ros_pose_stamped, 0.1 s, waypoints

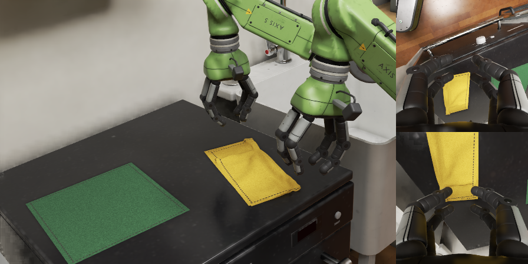R 637 -308 958, 0 0 -100, 93 38 0, 30, tips 19 -23 146, 18 23 147, -18 23 147, -18 -23 147. L 491 -58 981, 23 11 -97, 88 41 25, 31, tips 19 24 146, 18 -23 146, -18 -23 147, -18 23 147. Camera 547 741 1452, 14 -88 -45, -99 -11 -10
right_pose: {position: {x: 0.6371, y: -0.3076, z: 0.9576}, orientation: {x: 0.557, y: 0.830, z: 0.000, w: 0.001}}
right_gripper: {position: 0.0301}
right_thumb: {thumb_x: 0.0185, thumb_y: -0.0232, thumb_z: 0.1465}
right_index: {index_x: 0.0184, index_y: 0.0229, index_z: 0.1465}
right_middle: {middle_x: -0.0184, middle_y: 0.0226, middle_z: 0.1467}
right_ring: {ring_x: -0.0184, ring_y: -0.0232, ring_z: 0.1466}
left_pose: {position: {x: 0.4907, y: -0.0576, z: 0.9808}, orientation: {x: 0.533, y: 0.836, z: 0.108, w: 0.067}}
left_gripper: {position: 0.0307}
left_thumb: {thumb_x: 0.0187, thumb_y: 0.0235, thumb_z: 0.1464}
left_index: {index_x: 0.0184, index_y: -0.0231, index_z: 0.1464}
left_middle: {middle_x: -0.0184, middle_y: -0.0229, middle_z: 0.1466}
left_ring: {ring_x: -0.0184, ring_y: 0.0232, ring_z: 0.1466}

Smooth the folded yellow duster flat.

right_pose: {position: {x: 0.6348, y: -0.3270, z: 0.9740}, orientation: {x: 0.557, y: 0.830, z: -0.002, w: 0.003}}
right_gripper: {position: 0.0308}
right_thumb: {thumb_x: 0.0185, thumb_y: -0.0231, thumb_z: 0.1465}
right_index: {index_x: 0.0184, index_y: 0.0233, index_z: 0.1467}
right_middle: {middle_x: -0.0184, middle_y: 0.0225, middle_z: 0.1467}
right_ring: {ring_x: -0.0184, ring_y: -0.0234, ring_z: 0.1466}
left_pose: {position: {x: 0.4910, y: -0.0579, z: 0.9807}, orientation: {x: 0.533, y: 0.837, z: 0.104, w: 0.066}}
left_gripper: {position: 0.0305}
left_thumb: {thumb_x: 0.0187, thumb_y: 0.0248, thumb_z: 0.1464}
left_index: {index_x: 0.0184, index_y: -0.0238, index_z: 0.1460}
left_middle: {middle_x: -0.0184, middle_y: -0.0232, middle_z: 0.1463}
left_ring: {ring_x: -0.0184, ring_y: 0.0232, ring_z: 0.1467}
